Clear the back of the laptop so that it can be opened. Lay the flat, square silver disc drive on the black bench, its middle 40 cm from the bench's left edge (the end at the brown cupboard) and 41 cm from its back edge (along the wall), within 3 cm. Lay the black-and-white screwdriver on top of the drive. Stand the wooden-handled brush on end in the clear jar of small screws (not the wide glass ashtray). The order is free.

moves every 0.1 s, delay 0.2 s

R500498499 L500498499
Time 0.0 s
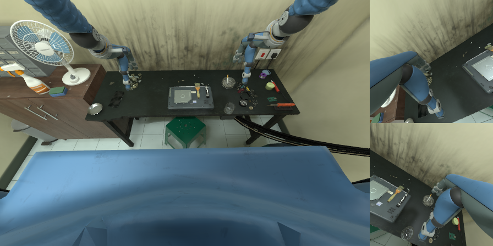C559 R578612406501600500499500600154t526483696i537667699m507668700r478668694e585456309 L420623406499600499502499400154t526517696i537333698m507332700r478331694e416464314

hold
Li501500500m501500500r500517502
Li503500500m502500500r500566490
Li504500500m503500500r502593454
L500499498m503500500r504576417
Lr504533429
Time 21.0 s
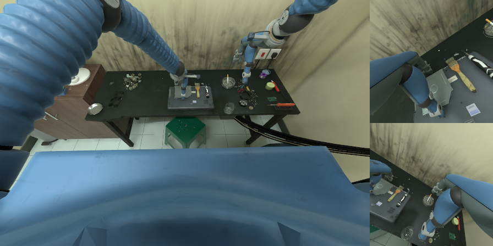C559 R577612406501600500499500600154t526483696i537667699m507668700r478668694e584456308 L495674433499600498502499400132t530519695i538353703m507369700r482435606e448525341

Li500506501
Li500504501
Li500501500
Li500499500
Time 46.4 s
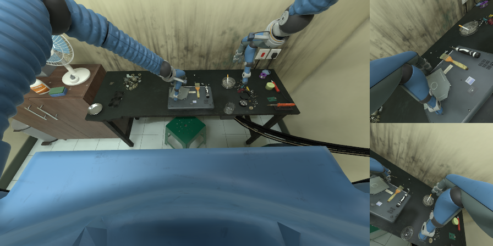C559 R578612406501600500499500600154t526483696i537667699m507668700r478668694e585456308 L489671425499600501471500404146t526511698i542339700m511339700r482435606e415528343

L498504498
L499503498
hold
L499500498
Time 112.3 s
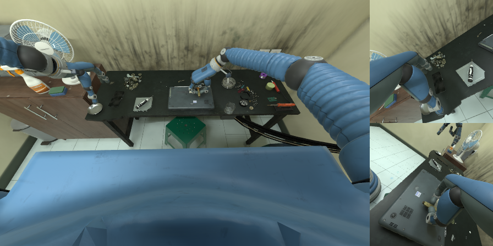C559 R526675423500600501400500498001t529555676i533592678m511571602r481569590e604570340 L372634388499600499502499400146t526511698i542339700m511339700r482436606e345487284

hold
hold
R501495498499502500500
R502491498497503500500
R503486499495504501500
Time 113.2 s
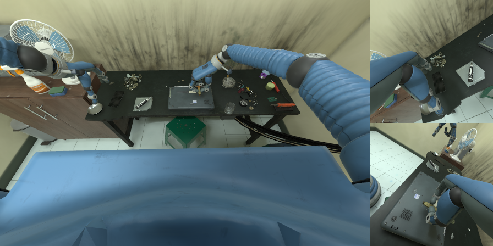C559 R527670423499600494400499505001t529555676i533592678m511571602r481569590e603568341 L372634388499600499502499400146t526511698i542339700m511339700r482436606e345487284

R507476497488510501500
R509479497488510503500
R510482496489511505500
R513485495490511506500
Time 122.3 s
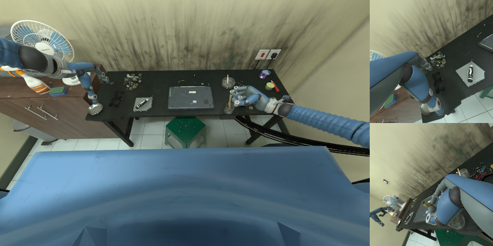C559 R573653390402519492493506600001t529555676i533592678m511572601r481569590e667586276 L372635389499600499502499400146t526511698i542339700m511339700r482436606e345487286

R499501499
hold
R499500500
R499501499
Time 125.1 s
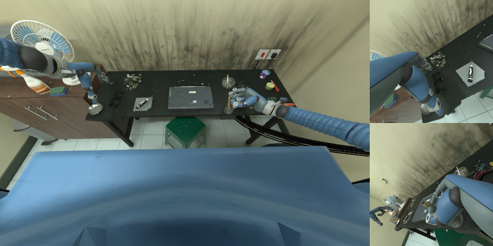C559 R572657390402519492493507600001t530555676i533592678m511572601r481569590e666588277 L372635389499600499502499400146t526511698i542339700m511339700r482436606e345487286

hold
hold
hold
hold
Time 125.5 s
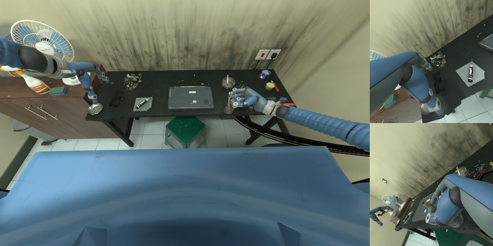C559 R572657390402519492493507600001t530555676i533592678m511572601r481569590e666588277 L372635389499600499502499400146t526511698i542339700m511339700r482436606e345487286

hold
hold
Rt501503499i500498500
Rt501500500i500499500
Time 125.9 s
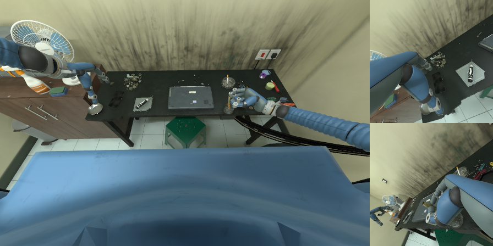C559 R572657390402519492493507600001t530555676i533592678m511572601r481569590e666588277 L372635389499600499502499400146t526511698i542339700m511339700r482436606e345487286

Rt500498500i500502500
Rt500497500i500503499
Rt499495500i499506500m500499502r500499502
Rt500487502i498513500m500499508r500498508
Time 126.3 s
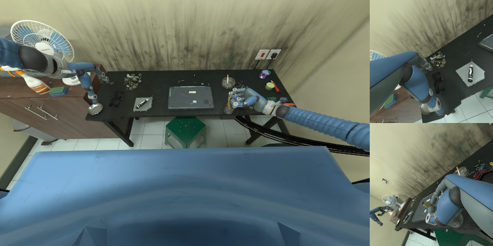C559 R573657390402519492493507600004t530553676i533594678m511572601r481569590e666588277 L372635389499600499502499400146t526511698i542339700m511339700r482436606e345487286

Rt500490501m500497512r500496510
Rt500494500m500498512r500497510
Rt500499499m500500509r500499507
Rt500500499i500501500m500501506r500500505
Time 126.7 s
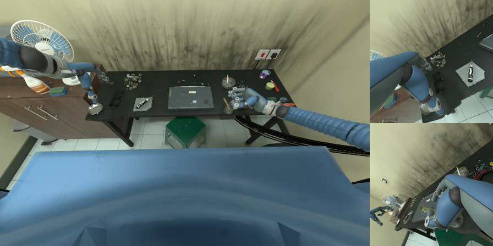C559 R572657390402519492493507600020t529542677i531607678m511569615r482564602e666588277 L372635389499600499502499400146t526511698i542339700m511339700r482436606e345487286

hold
hold
Rr500500501
hold
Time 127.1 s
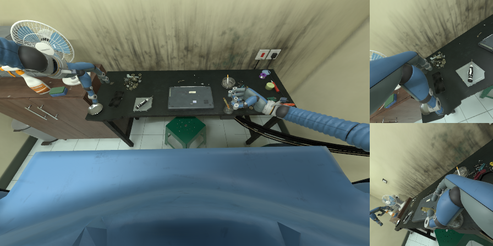C559 R572657390402519492493507600021t529542676i531607679m511570619r481564606e666588277 L372635389499600499502499400146t526511698i542339700m511339700r482436606e345487286

hold
hold
hold
hold
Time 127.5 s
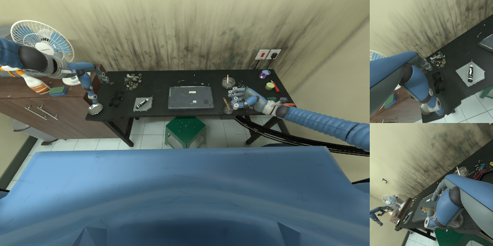C559 R572657390402519492493507600020t529542676i531607679m511570619r481564606e666588277 L372635389499600499502499400146t526511698i542339700m511339700r482436606e345487286

hold
hold
hold
hold
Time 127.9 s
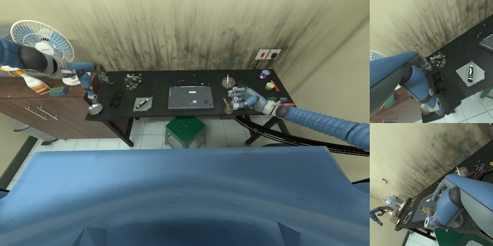C559 R572657390402519492493507600020t529542676i531607679m511570619r481564606e666588277 L372635389499600499502499400146t526511698i542339700m511339700r482436606e345487286

R499498498501499499500
R499497498501500498500
R498497498501500495500
R497498498502501493500
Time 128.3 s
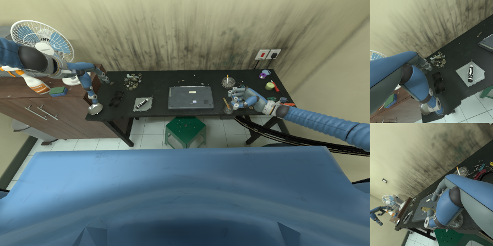C559 R572657390402520491492506600020t529542676i531607679m511570619r481564606e666588277 L372635389499600499502499400146t526511698i542339700m511339700r482436606e345487286

R496499497502501491500
R495499496503501489500
R494499497503501489500
R495499497503500488500
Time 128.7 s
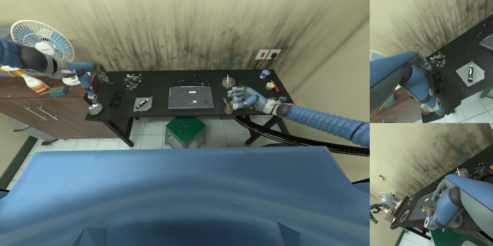C559 R571657389405530493494504600020t529542676i531607679m511570619r481564606e668584276 L372635389499600499502499400146t526511698i542339700m511339700r482436606e345487286

R495499497503500488500
R495499497503501488500
R495499498504501488500
R494500498504501488500
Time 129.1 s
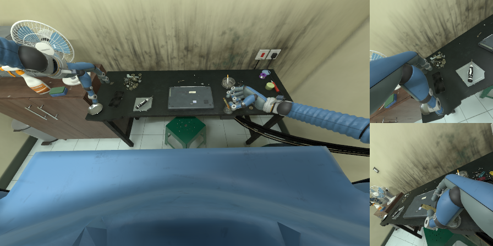C559 R570658389409541495495502600020t529542676i531607679m511570619r481564606e671579275 L372635389499600499502499400146t526511698i542339700m511339700r482436606e345487286

R493499498504500488500
R493500497503501488500
R493499498503501488500
R493500498503501488500
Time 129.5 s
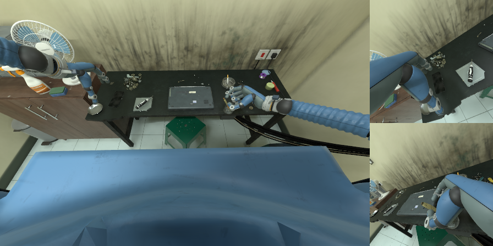C559 R568660389416554498497499600020t529542676i531607679m511570619r481564606e672575275 L372635389499600499502499400146t526511698i542339700m511339700r482436606e345487286

R493500498503500488500
R493500497503500488500
R494499496503500489500
R495499497502500491500
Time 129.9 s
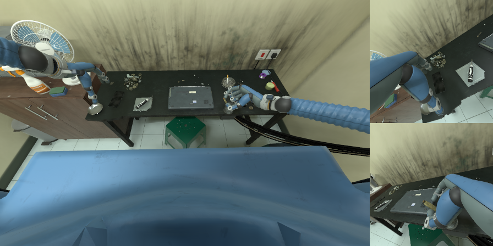C559 R566661389424565501497496600020t529542676i531607679m511570619r481564606e673569278 L372635389499600499502499400146t526511698i542339700m511339700r482436606e345487286

R496499497502500493500
R497499498501500495500
hold
hold
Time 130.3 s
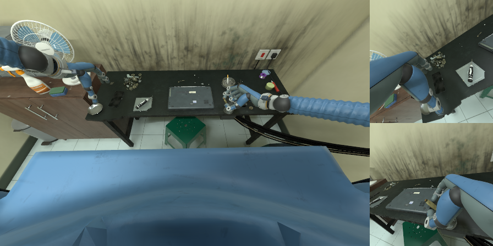C559 R565662388430572503498494600020t529542676i531607679m511570619r481564606e673563281 L372635389499600499502499400146t526511698i542339700m511339700r482436606e345487286

R500499498500499499500
hold
hold
hold
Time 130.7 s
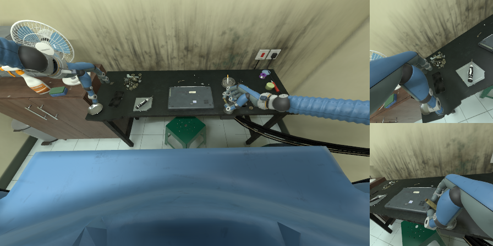C559 R565662388431573503497493600020t529542676i531607679m511570619r481564606e673562282 L372635389499600499502499400146t526511698i542339700m511339700r482436606e345487286

hold
hold
hold
hold
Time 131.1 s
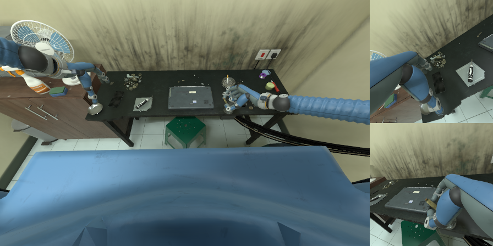C559 R565662388431573503497493600020t529542676i531607679m511570619r481564606e673561282 L372635389499600499502499400146t526511698i542339700m511339700r482436606e345487286

hold
hold
hold
hold
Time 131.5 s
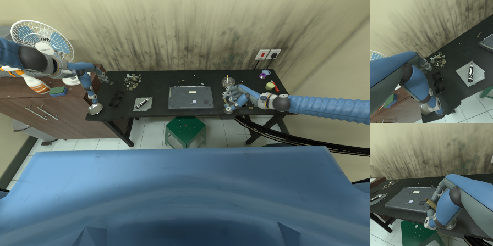C559 R565662388431573503497493600020t529542676i531607679m511570619r481564606e673561282 L372635389499600499502499400146t526511698i542339700m511339700r482436606e345487286

hold
Rt500507500i501493500
Rt500513500i501488500
Ri501488500
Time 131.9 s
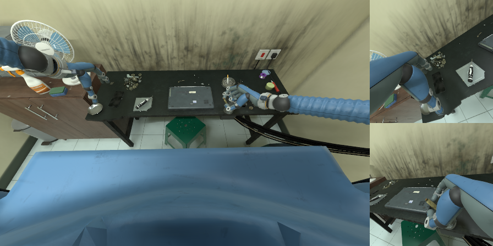C559 R565662388431573503497493600018t530544676i531606679m511570619r481564606e673561282 L372635389499600499502499400146t526511698i542339700m511339700r482436606e345487286

Rt500507500i501495500
Rt500496500
Rt500494499i500498499m500500499r500500498
Rt500495498i500497498m500499495r500500495
